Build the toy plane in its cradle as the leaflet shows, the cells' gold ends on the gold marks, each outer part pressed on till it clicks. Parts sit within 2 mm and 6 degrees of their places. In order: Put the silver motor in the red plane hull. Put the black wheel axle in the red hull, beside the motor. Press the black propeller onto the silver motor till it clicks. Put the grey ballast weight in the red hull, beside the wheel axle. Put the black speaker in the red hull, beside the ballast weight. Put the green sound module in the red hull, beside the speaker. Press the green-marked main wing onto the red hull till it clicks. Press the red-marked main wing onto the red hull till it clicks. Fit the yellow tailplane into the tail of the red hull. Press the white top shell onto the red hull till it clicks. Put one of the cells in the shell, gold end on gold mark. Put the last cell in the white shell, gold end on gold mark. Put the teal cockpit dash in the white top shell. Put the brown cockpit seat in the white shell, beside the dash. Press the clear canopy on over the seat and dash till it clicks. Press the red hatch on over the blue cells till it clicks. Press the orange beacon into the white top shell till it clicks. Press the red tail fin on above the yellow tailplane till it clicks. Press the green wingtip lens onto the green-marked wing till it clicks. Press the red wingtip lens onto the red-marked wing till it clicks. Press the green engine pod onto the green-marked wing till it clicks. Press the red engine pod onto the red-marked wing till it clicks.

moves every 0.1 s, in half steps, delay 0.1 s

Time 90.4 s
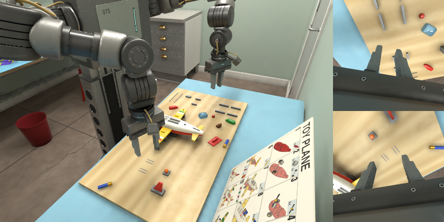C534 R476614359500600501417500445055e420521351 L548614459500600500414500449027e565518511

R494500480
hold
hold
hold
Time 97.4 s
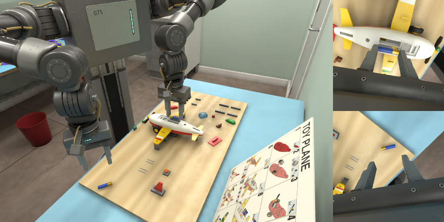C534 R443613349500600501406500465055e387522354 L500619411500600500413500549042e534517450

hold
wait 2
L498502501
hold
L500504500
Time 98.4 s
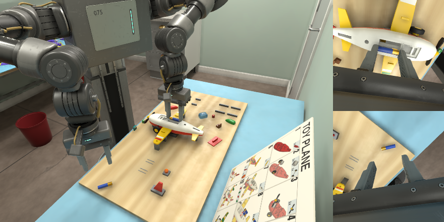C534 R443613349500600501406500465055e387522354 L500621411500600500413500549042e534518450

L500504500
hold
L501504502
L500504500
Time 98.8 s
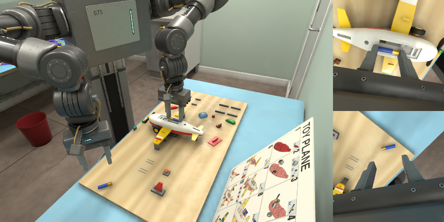C534 R443613349500600501406500465055e387522354 L500621411500600500413500549042e534518450

hold
L500502500
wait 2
L500502500500500500514
L498502501500500500507
hold
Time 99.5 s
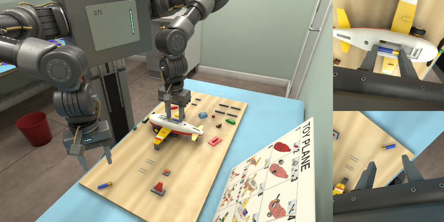C534 R443613349500600501406500465055e387522354 L500622411500600500413500549044e534519450

L499502503
R500506500 L501494502
R502518499 L501480502
R502544499 L510466506500494500500
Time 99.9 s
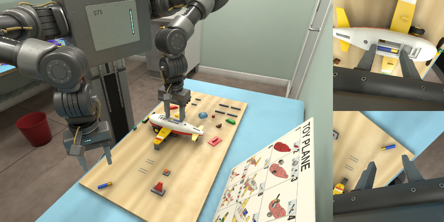C534 R443615349500600501406500465055e387523354 L500620411500600500413500549049e534517450

R504576498497500499500 L526460515500484500500
R502582499 L556466529500470500478
R503562501 L589482543500454500500
R503534501 L611494554500440500500
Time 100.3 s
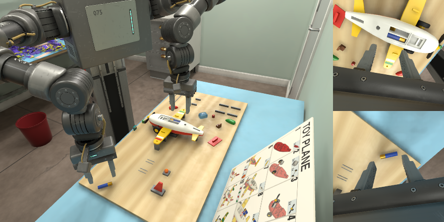C534 R444630348500600500406500465055e390532353 L511613416500600500404500530041e544513459

L616498560501436502500e583500583
L616498560500436500500e575500585
L613500560500436500500e567504587
L610502557500436500500
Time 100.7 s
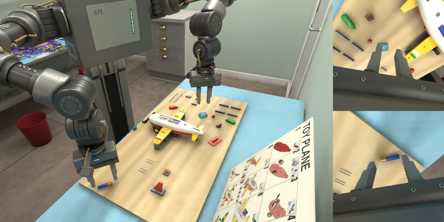C534 R444631348500600500406500465055e390533353 L535613429500600499401500483027e560514476

L609502555502440499500
L590502545502452499500
L557502531500470500500
L526500515500484500500
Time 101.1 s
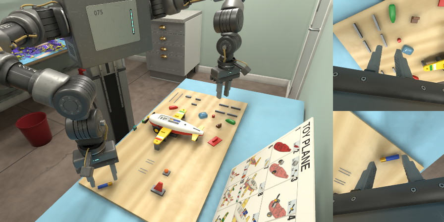C534 R444631348500600500406500465055e390533353 L553614438499600500413499451027e569516491

L509498504
hold
hold
hold
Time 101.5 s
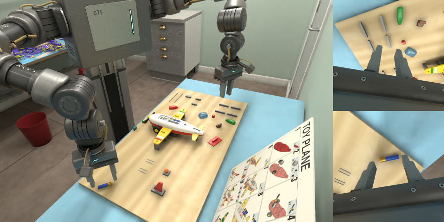C534 R444631348500600500406500465055e390533353 L554614439500600500414500448027e569516492

R498504501499498503500
R497512499
R497518499
R500520500
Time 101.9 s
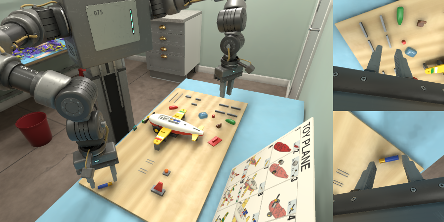C534 R444633348499600500406499465055e391534353 L554614439500600500414500448027e569516492

R501514502
R501508502
hold
hold
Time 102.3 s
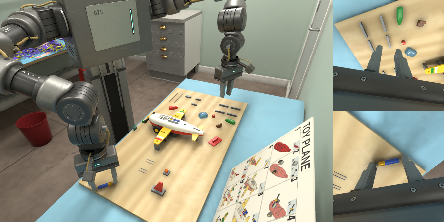C534 R444636348499600500406499465055e392536353 L554614439500600500414500448027e569516491

R500500500500500500480
hold
hold
hold
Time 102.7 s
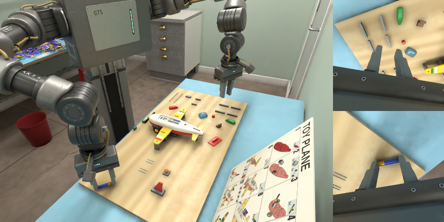C534 R444636348499600500406499465042e392536353 L554614439500600500414500449027e569516491

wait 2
R500492500500500500490
R502478504
R517450518500506500500e505464502
R533426537500516500500e518454504
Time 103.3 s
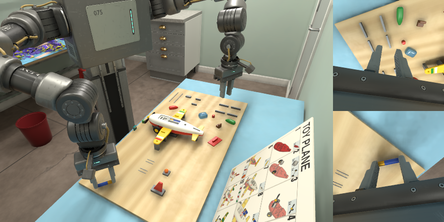C534 R445631350500600500406499466042e392532354 L554614439500600500414500448027e569516492

R559422564500526500500e546456510
R583434587500536500500e574464515
R592464600501542502500e603466527
R596484603501544502500e611480534
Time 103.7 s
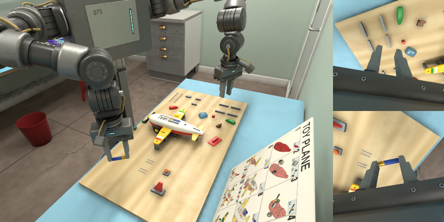C534 R460618366499600499401499489042e406524357 L554614439500600500414500448027e569516491

R595496606502544499500e609498539
R594498608502544499500e613490551
R592498605500544500500e610492557
R592498605500544500500e606504563
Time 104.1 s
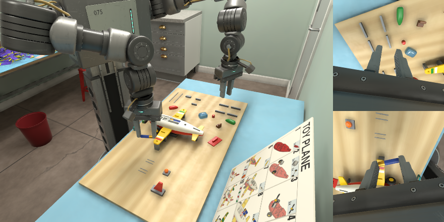C534 R479617388499600500402499521042e429522367 L554614439500600500414500449027e569516491

R591502603502542499500e599516567
R585504591499538498500e591500574
R562504565499528498500e565494558
R532502535499516498500
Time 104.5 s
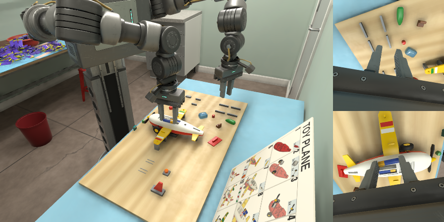C534 R496618407499600500411499546042e448523381 L554614439500600500414500449027e569516491

R511500512
R501500502502502499500
hold
L500500500
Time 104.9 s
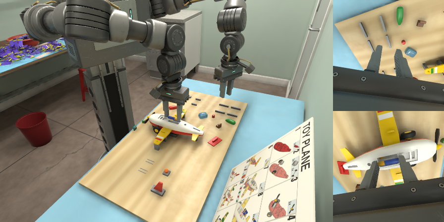C534 R498618408500600501413499549042e449523382 L554614439500600500414500449027e569516491

hold
R501504497
R499508494
R497510495
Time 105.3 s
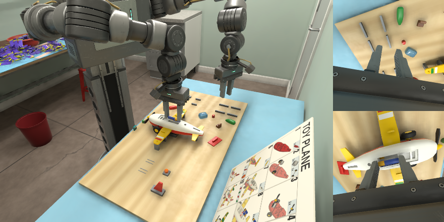C534 R498619408499600501413499548042e449524382 L554614439500600500414500448027e569516491

R498508496
hold
hold
R498500501
hold
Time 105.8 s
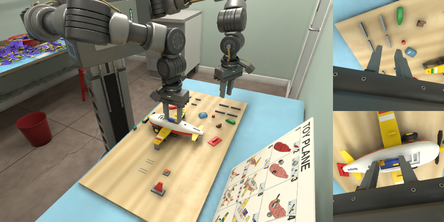C534 R498620407500600500413499548042e449525382 L554614439500600500414500448027e569516491

hold
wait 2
R500502500501500502500
R498504501
hold
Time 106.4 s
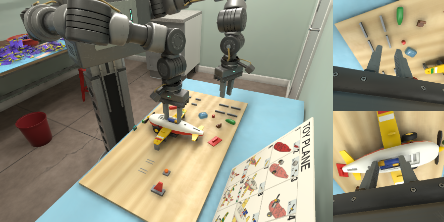C534 R498620407499600501413498548042e449525382 L554614439500600500414500448027e569516491

R500502500
R500504500
hold
R500504500
